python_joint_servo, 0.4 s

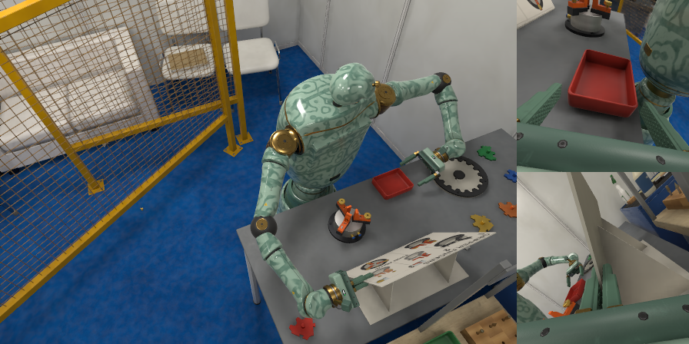R joints 76 47 -71 55 -39 92 -96, 612 -245 1010, 13 99 1, 86 -11 -50, 3. L joints 79 86 -100 111 -47 73 -131, 335 268 901, -13 -91 -39, -99 14 1, 110. Torso joints 271. Base. Camera 806 -713 2093, -55 28 -79, 51 86 -5
right.servo_j([1.322, 0.825, -1.236, 0.956, -0.676, 1.601, -1.682])
right.gripper.move(0.003)
left.servo_j([1.372, 1.501, -1.740, 1.932, -0.812, 1.283, -2.295])
left.gripper.move(0.110)
torso.move(0.271)
base.move(0.000, 0.000, 0.000)

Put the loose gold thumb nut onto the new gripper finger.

right.servo_j([1.294, 0.887, -1.216, 1.068, -0.639, 1.516, -1.640])
right.gripper.move(0.000)
left.servo_j([1.358, 1.494, -1.747, 1.925, -0.806, 1.271, -2.312])
